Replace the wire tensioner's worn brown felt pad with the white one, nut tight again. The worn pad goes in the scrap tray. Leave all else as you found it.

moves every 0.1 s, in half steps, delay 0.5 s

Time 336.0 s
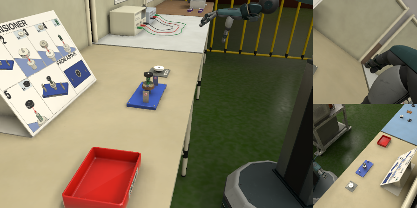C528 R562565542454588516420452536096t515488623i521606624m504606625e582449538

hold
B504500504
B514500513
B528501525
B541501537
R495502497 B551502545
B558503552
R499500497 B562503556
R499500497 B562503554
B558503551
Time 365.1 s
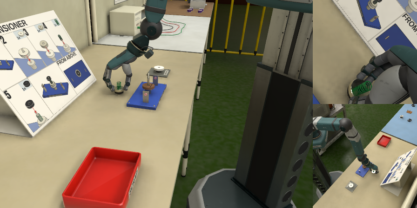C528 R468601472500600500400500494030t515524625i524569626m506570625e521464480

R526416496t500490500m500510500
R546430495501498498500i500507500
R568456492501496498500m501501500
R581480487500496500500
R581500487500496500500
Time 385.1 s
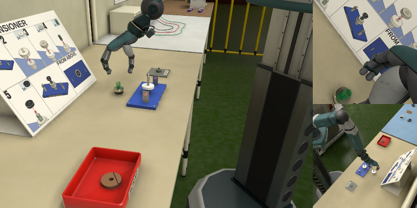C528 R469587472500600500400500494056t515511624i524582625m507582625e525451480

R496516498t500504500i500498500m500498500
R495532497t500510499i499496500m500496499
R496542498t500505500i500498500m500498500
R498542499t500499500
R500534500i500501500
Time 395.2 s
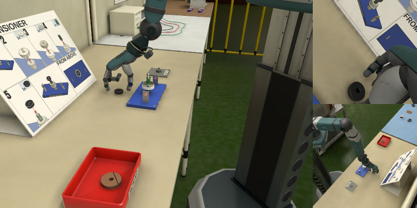C528 R468603472500600500400500493034t515513625i515582625m506543575e521466479

Rt500504500i500495500
Rt500503500i500496500
Rt500504500m500500501
Rt500504500i500496500
Rt500504500i500496500
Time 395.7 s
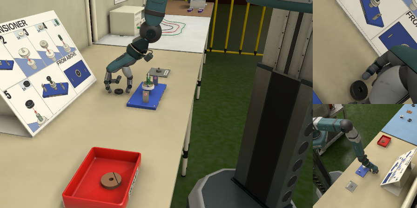C528 R468604472500600500400500493026t515517624i515575625m506543574e521466479

Rt500504500
Rt500504500i500496500
Rt499500500i499500500
Rt500504499i500496499m500500499
Rt500508498i501491498m500500497
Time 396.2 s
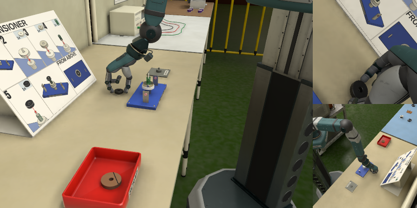C528 R468604472500600500400500493019t516522624i516569625m506543574e521466479

Rt501511497i502489497
Rt501510498m500500497
Rt501511498i501489497m500500497
R500498500m500500497
R502482501m500500497
R502460501m500500497
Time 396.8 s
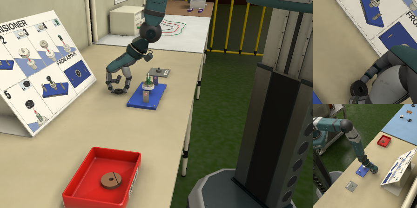C528 R468604472500600500400500493015t515525624i515567625m506543572e521466479

R503432499
R507410499m500500497
R523406497
R545416494
R568444492501496498500m500501498
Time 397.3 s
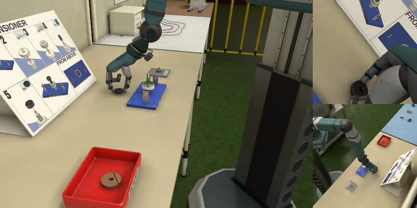C528 R468601472500600500400500493014t515525624i515566625m506543568e522463479

R585476488
R585496487500496500500
R576502489500496500500
R554508492
R533512495501498498500
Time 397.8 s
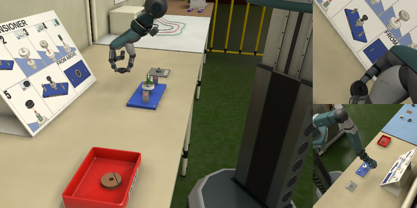C528 R475580471499600500400499493014t515525624i515566625m506543564e530441479

R515510496
hold
hold
hold
R500506500
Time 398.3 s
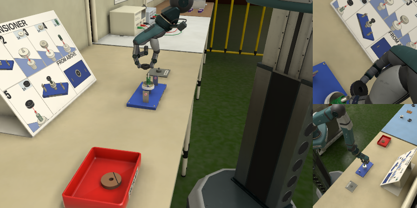C528 R494579469499600500401499489015t515525624i515566625m506544563e532439477

R498512499500500500500
R498516499
R500514500
R502514501
R500514500
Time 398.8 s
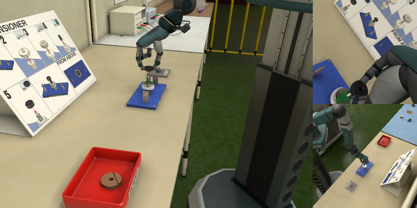C528 R495581469500600500401500489015t515525624i515566625m506544563e531440477

hold
hold
hold
Rt500509498i501492498
R500502500t500503500i500497500
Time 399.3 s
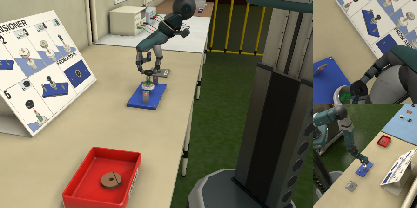C528 R495584469500600500401500489015t515525624i515566625m506544563e529444476

Rt500499500i500501500
Rt500497500i500503500
Rt500496500i500505500
hold
Ri500503500m500499504
Ri500502500m500499507
R497500501t500499500m500499507
R490502502m500500506
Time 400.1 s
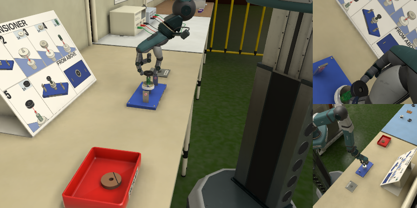C528 R495585469500600500401500489020t515522624i515570625m506544563e529444476

R484502501i500501500m500500504
R487502490500498500500
R488500479500496500500
R473500472500494500500t501505499
R464500472
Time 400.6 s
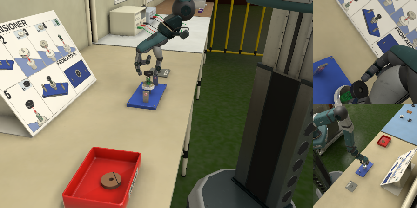C528 R494585469500600500401500489023t515520625i515573625m506543571e529444477

R502500477499494502500t501511499
R552500482499494502500t498514499
R580498499
R572498516500502500500t499500500m500500501
R524502520500504500500t499497500
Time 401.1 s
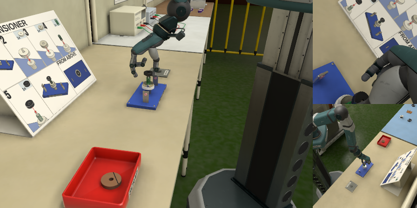C528 R489585464500600500401500486032t517511625i515574625m506543573e529445474

R477502520500506500500
R470502532501510498500
R485500548500512500500
R517500550500512500500i498499500
R533502537501508498500i499495500
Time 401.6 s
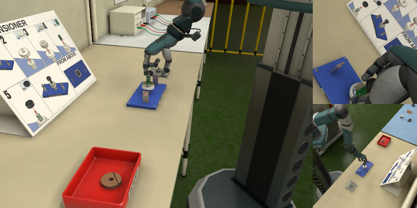C528 R501585465499600500401499485021t515521624i516571625m506543574e529444473

R499502526501506498500i500492500
R448502518501506498500t500499501i501490500
R420500503500502500500i501495500
R425498485500496500500i500499499
R475498478500494500500i500501500
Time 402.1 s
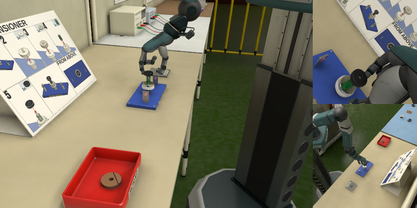C528 R501585474499600500400499493026t515520624i514581626m506543574e529444479

R523498478500494500500i500502500
R532500469500492500500t504500500
R516500457499490502500t508500500
R484500458499492502500t510503500
R467500467500494500500t510507500
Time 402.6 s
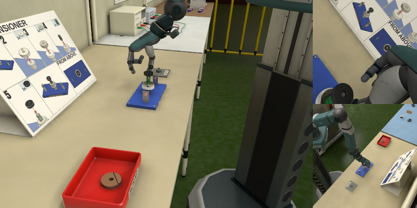C528 R488585473500600500400500493023t511519625i515572625m506543574e528445479

R502500477500494500500t506511499
R554500483500494500500t501512499
R580498499t498505499
R572498516499502502500t496499500
R526502521500506500500
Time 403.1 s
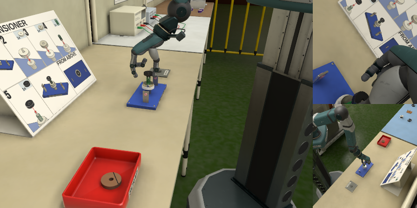C528 R489585464500600500401500485031t519512625i515574625m506543574e529445474

R477502522498508499500t497497501
R468502531500510500500
R485500546500512500500
R518500548501510498500
R533500537501508498500i499495499
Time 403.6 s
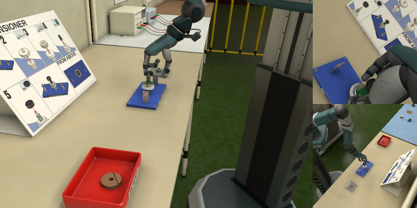C528 R501585465499600500401499485021t516521624i516572625m506543574e529444473

R498502528501508498500i500491499
R450502519500506500500i501489499
R420500501500500500500i501495500
R425500485500496500500i500500501
R474498479500494500500
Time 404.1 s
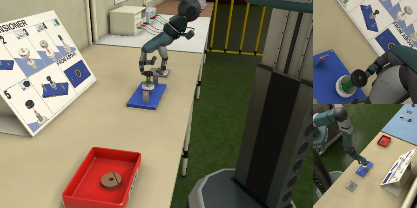C528 R501585473499600500400499493028t515519625i514581626m506543574e529444479

R523498478500494500500i500501500
R532498469500492500500t504501500
R516500457499490502500t508500500
R484500458499492502500t510503500
R467500467500494500500t509507499
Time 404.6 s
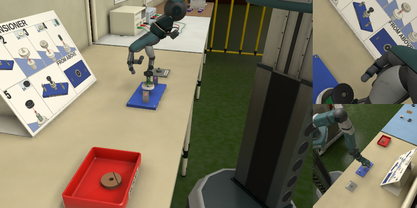C528 R488586473500600500400500493024t511519625i515573626m506543574e528445479

R500498476500494500500t505511499
R552498482500494500500t500512499
R581500500t498505500
R574500516499502502500t496499500
R525502522500506500500
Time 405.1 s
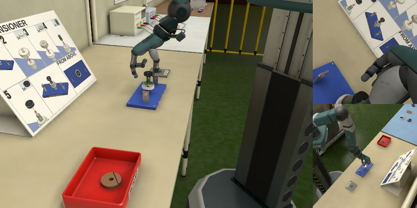C528 R489586464500600500401500485030t519513625i515573625m506543574e529446474

R477502522500506500500t498497500
R469500530500510500500
R485500546500512500500i498505500
R517500550501512498500i498500500
R533500539501510498500i498495499
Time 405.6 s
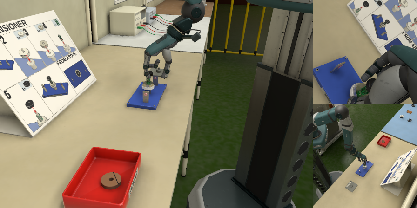C528 R502586465499600500401499485021t516521624i516572625m506543574e529445473

R498500528501508498500i499491499
R453502520500506500500i501489499
R452500513500504500500i501495500
R479500508i501500500
hold
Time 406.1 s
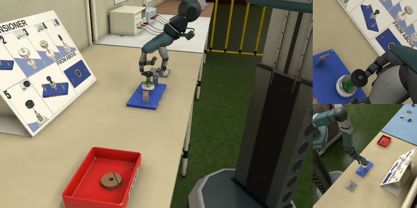C528 R501585474499600500400499493027t516520624i514582626m506543574e528445479

hold
R468500488500496500500
R442500478500494500500
R476500476500494500500
R523498478500494500500
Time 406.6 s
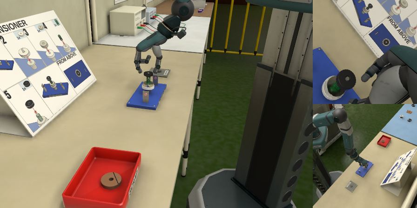C528 R494586476500600500400500496023t515520624i515573625m506543574e528445482

R532498469500492500500
R514500456500490500500t507499501
R483500457500492500500t509503501
R467500467499494502500t509507501
R503500475499494502500t506512500
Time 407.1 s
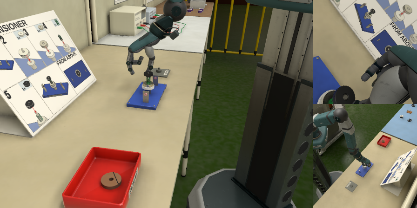C528 R490586472500600500400500492023t509520623i515574625m506543574e528445479

R554500483500494500500t501513499
R580500499500498500500t498505499
R572500516500502500500t496499500
R526500521500506500500t496497500
R477502522500508500500
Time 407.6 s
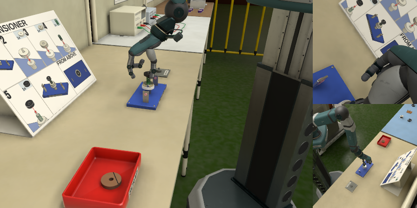C528 R490586463500600500401500484026t519517625i515574625m506543574e529445473

R468502531500510500500
R485500546500512500500i498503501
R518500548501512498500
R533500537501508498500i498495500
R499502526500506500500i499491500
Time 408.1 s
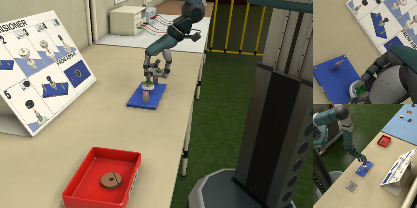C528 R499586466499600500401499486022t516520625i517573625m506543574e529445474

R450502519500506500500i501489499
R420500503500502500500i501495499
R425498485500496500500i501500500
R475498478500494500500
R523500478500494500500
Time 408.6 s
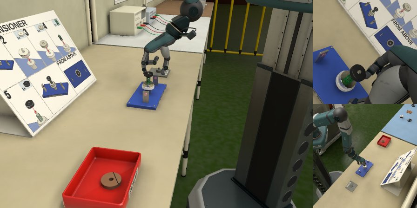C528 R499586475499600500400499495024t515520624i514575626m506543574e528445480

R532500469500492500500
R516500457500490500500t509499501
R484500458500492500500t511502501
R467500467500494500500t510507500
R502500477499494502500t505510499
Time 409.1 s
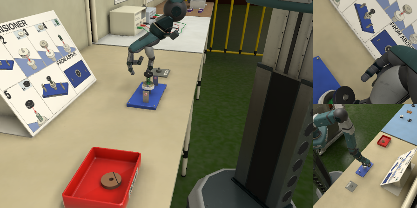C528 R490586472500600500400500492022t508521624i515573626m506543574e528446479

R554500483499494502500t500511499
R581498500t498504500
R574498516500502500500t496499500
R523502522500506500500
R477502522501506498500
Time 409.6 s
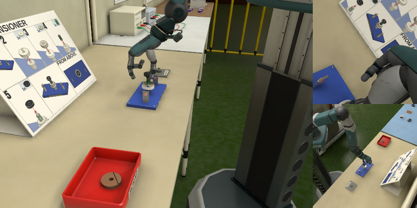C528 R490586463500600500401500484025t520518625i515573626m506543574e529446473

R469500530501510498500t499499500
R485500546500512500500i498504500
R517502550500512500500i498499499
R533502539500508500500i498495499
R499500526501508498500i499491499
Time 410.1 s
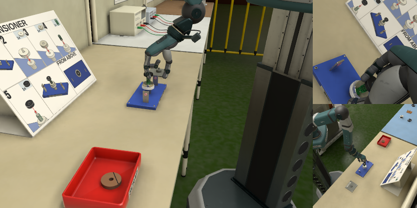C528 R500586465500600500401500485021t516520624i517571625m506543574e529445474

R450500519501506498500i501490499
R435500503500502500500i501495500
R450500488500496500500i501499500
R482500476500494500500i501501501
R507500470500492500500i500501500
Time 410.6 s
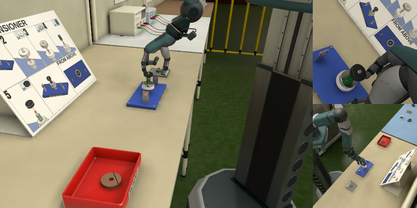C528 R500586475500600500400499494025t516520624i514576625m506543574e528445480

R512500468500492500500i500501500
R507500466499492502500
R511498472499494502500t506504500
R516498483500496500500t507506500
R514498504500500500500t505506499
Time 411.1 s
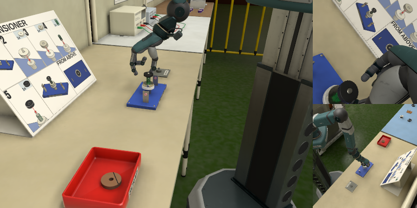C528 R491586471500600500400500491024t511519624i515573625m506543574e528446478

R507496519500506500500t500501500
R503496517
hold
Rt499499500
hold
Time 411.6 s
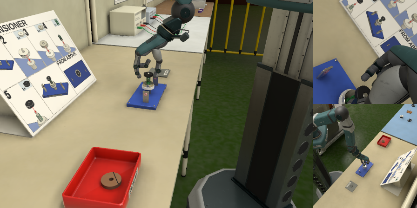C528 R495586466500600500401500487022t517521624i515574625m506543574e529445475

Rt499505500i500496500
hold
Ri500496500
Rt500504500i500496500
Rt500499500i500496500
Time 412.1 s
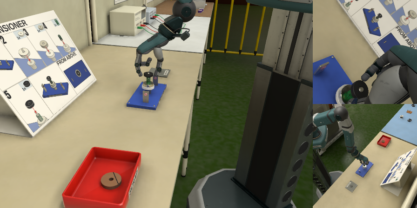C528 R495585469500600500401500489023t516520624i515574625m506543574e529445476

Ri500498500
Rt500506499i500495499
Rt501513497i501490497m500500497
Rt502517496i502485496
Rt501516496m500500497
Rm500500497
